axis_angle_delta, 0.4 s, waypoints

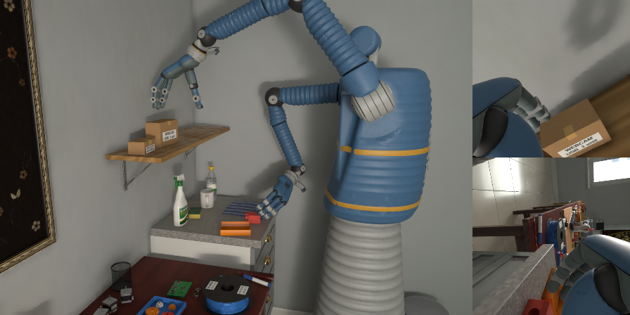R 509 -179 931, 75 18 -64, -23 97 0, 83, tips 26 20 198, 37 129 199, 7 130 199, -22 130 194. L 824 144 1512, 0 0 -100, -100 0 0, 154, tips 26 17 196, 37 -167 198, 7 -168 200, -22 -169 194. Camera 128 1709 1637, 26 -94 -21, -96 -27 0

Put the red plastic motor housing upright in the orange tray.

right position: 2.9 0.6 -2.9; rotation: -0.18 0.98 0.03 0.5; gripper: 8.3; thumb: 0.0 0.0 0.0; index: 0.0 0.0 0.0; middle: 0.0 -0.1 0.0; ring: 0.0 0.0 0.0
left position: 0.0 0.0 0.0
